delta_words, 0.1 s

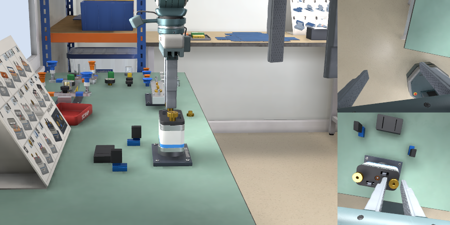R 7 312 1289, 0 100 0, -10 0 100, 34. L 201 132 804, 0 100 0, -40 0 92, 128. Base. Camera 439, 0 26 97, 100 -1 0

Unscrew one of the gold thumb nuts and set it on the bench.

R right 0 cw 36 L right 0 tipaway 0 B500500500
